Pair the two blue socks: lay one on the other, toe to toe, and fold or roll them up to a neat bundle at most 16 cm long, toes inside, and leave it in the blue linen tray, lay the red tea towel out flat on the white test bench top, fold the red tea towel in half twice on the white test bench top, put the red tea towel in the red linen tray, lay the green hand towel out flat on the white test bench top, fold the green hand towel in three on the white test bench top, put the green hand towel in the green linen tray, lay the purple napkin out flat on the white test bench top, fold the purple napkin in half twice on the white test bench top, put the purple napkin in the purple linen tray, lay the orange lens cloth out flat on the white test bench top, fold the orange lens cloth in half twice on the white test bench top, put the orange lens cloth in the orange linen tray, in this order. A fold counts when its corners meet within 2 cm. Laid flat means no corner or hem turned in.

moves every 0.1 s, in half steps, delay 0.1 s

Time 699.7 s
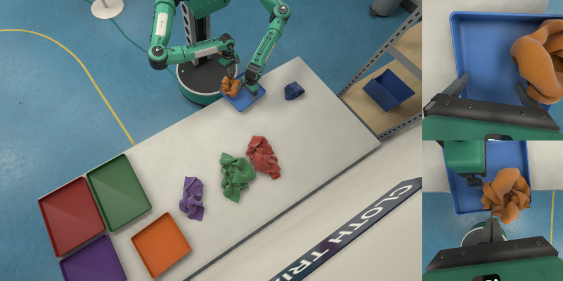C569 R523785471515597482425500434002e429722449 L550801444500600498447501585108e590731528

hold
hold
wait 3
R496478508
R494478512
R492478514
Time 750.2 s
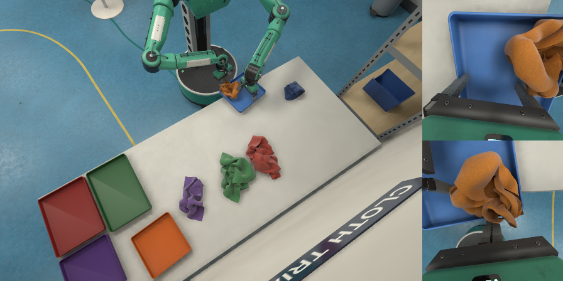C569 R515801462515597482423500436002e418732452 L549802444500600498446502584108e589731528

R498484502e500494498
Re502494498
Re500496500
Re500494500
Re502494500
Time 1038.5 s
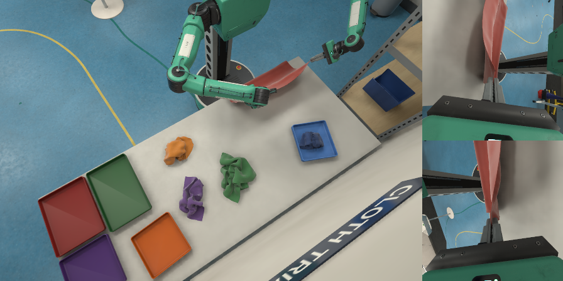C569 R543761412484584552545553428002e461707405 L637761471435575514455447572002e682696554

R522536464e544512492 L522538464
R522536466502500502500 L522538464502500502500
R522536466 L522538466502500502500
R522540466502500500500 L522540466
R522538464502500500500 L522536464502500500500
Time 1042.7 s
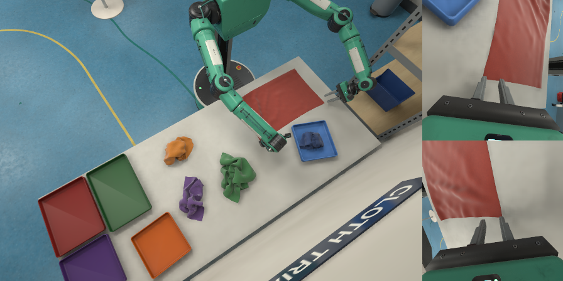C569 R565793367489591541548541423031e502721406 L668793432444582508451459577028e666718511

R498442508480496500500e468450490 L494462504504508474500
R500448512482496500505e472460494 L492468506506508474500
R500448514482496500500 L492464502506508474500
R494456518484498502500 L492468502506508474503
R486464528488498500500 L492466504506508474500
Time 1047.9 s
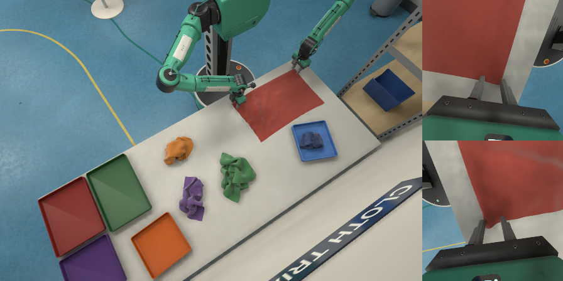C569 R531800425500600500553500415036e445712409 L629800487499600500447500585036e682703551

hold
L500498502
hold
hold
R504484496 L502484494
R510466488 L508466486
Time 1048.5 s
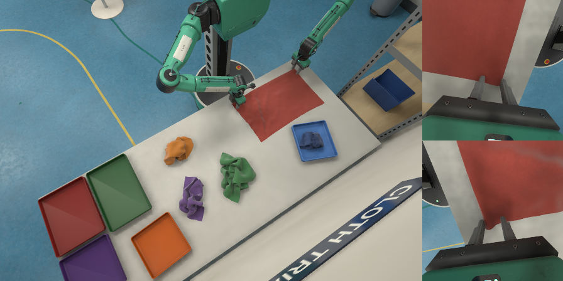C569 R531800425500600500553500415036e445712409 L629800487499600500447500585036e682703551

R518450480 L514450476
R522448472 L522444466
R530462456 L530460452e494478482
R538482442 L534482442e492488468
R542494434 L538494434e490498460
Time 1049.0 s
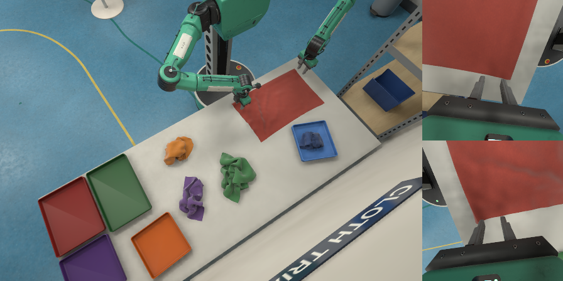C569 R537790416500600500553500415036e447708408 L635790478499600500447500585036e682698551

R544498436 L540498434e490504460
R542498438 L542498434e490506458
R542498438 L542498434e488506456
R544498436 L540498434
R542498434 L538500434
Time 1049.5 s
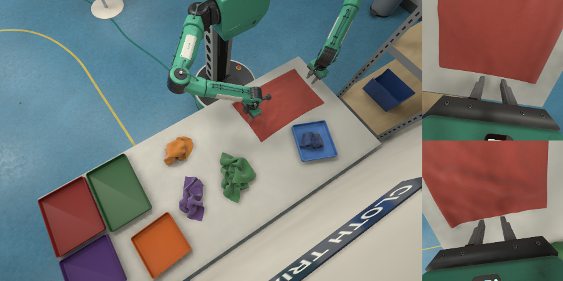C569 R550790397500600501553501415036e461708405 L647790458499600500447499585036e679699538

R542496434 L540498434
R542500436e558504494 L540498434e482512450
R542502436 L540500434e478512446
R540506440 L538506438e478518448
R532526450 L532526450e480532452
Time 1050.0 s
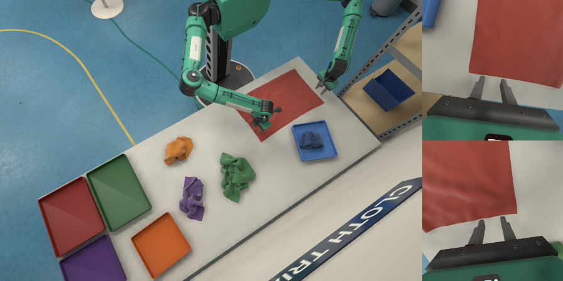C569 R562791379500600501553501415036e475710403 L658791440499600500447499585036e674703526

R526544462 L524546464e482536460
R516550474 L514552478
R508538484 L508538484
R502518494 L502518494
R500504500
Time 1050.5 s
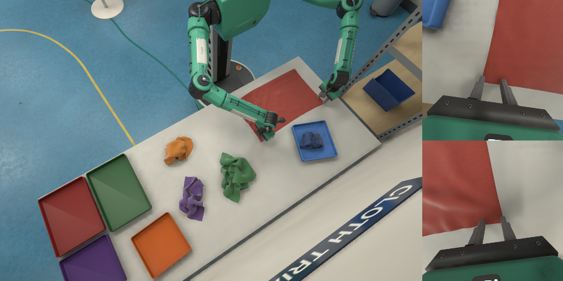C569 R566801372500600501553500415036e482716403 L662801433499600500447499585036e671710519

L498498502
hold
hold
R500502502 L500502502
R498504502 L500504502
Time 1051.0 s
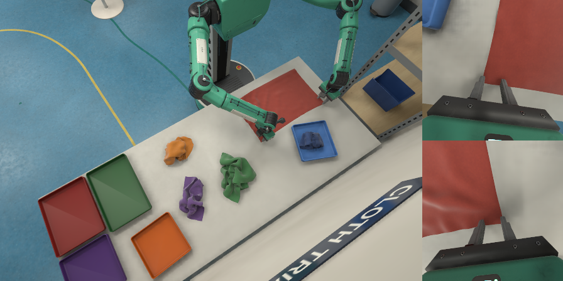C569 R566801372500600500553500415036e482716403 L662801433499600500447500585036e671710519

R498504502 L500504502
R498504502 L498504502
R500504502 L498504502
R500504502500500500494 L498504502500500500494
R498502504 L498502504
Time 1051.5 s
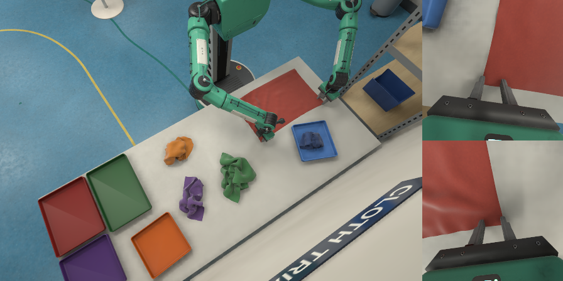C569 R566803372500600500553500415035e483717403 L662803433499600500447500585030e671711519

R496500506500500500490 L496500506500500500492
R494502508 L496502508
R494504508500500500491 L496502508500500500495
R494504508 L496504510
R494504506500500502495 L496504508500500500493
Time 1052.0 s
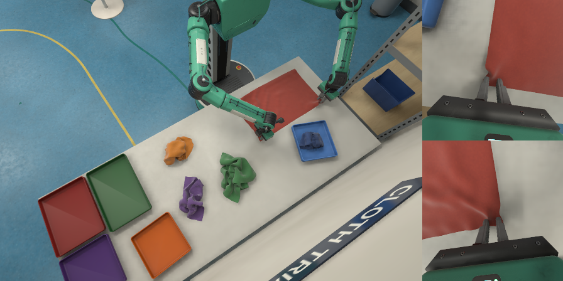C569 R565803373500600500553500415016e482717403 L661803434499600500447500585018e671711519

R494504508 L494504510
R494506508500500500496 L494504508502500500493
R494506508 L494506510502500500493
R494506508500500500495 L494504508500500500495
R494504508 L496504508500500500495
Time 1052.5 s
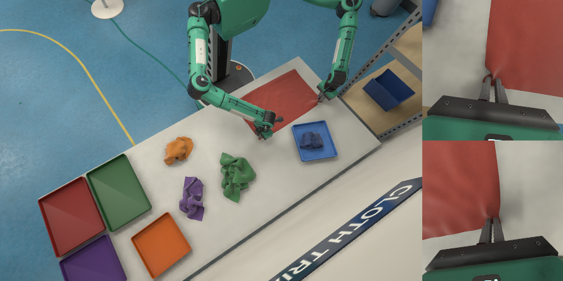C569 R564803375500600500553500415002e481717403 L660803436499600500447500585010e672710520

L498506506500500500495
R496506504
R498506504
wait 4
R498500504 L498500506
R498494506 L498492506
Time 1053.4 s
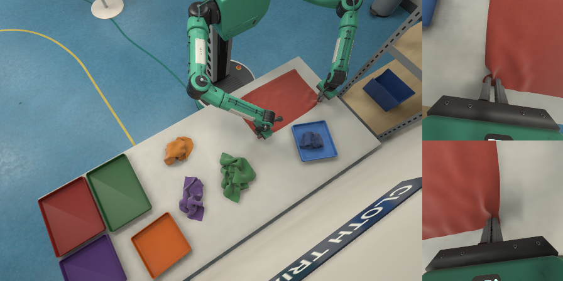C569 R564803375500600500553499415002e480717403 L660803436500600499447500585010e672710521

R496484506 L498482504
R496474506 L498472504
R496468506 L498468504
R498470506 L500468504
R498478506 L500476504
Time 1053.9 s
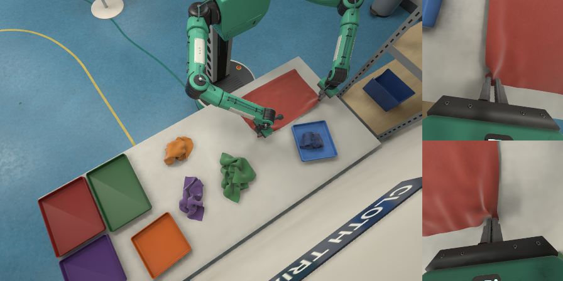C569 R563798376500600500553500415002e478714403 L660797437499600500447500585010e673707523

R498484504 L500484502
R498490502 L498490502
R500494502
L500498502
hold
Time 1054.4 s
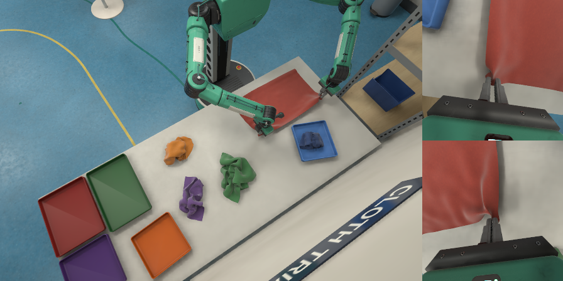C569 R563795377500600500553500415002e477713403 L660795437499600500447500585010e673706524

hold
hold
hold
R494482508502498502500 L494482508502500500500
R490464514504498502500 L490464514504500502500
R486444522506500502500 L486444522506500504500e502472510
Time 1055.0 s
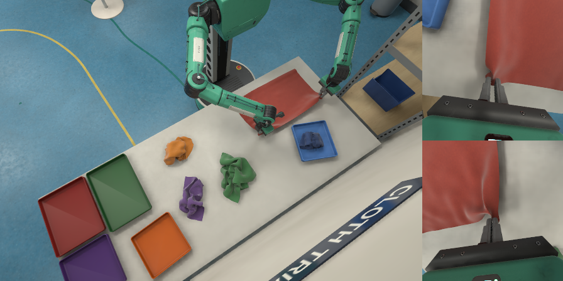C569 R563791378499600501554502416002e476712403 L659791438499600501447499585010e674705525

R482430530506500504500e488466502 L482432530506500504500e504464514
R480422530506500506500e488460502 L480424532508500504500e502464516
R482422530508500506500e488466502 L478422532508500506500e502468516
R482424530508500506500e488470504 L480422530508500506500e502470516
R482422530508500504500e488468504 L480422530508500504500e500466514
